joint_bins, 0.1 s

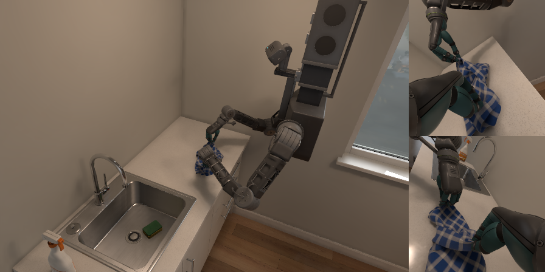R joints 23 16 -32 109 34 -81 -8, 501 -38 1040, 1 0 -100, 65 76 0, 0, tips 13 38 125, 18 51 126, 4 51 125, -12 47 122. L joints 16 40 -33 109 67 -65 -43, 454 131 972, 6 -6 -100, -26 96 -7, 0, tips 12 -45 122, 21 -49 125, 2 -48 124, -12 -47 122. Torso joints 582. Base. Camera 16 1363 2060, 30 -78 -55, -91 -40 6

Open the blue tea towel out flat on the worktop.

128 128 128 128 128 128 128 1 128 128 128 128 128 128 128 128 128 128 128 128 128 128 128 128 128 128 128 0 128 128 128 128 128 128 128 128 128 128 128 128 128 128 128 128
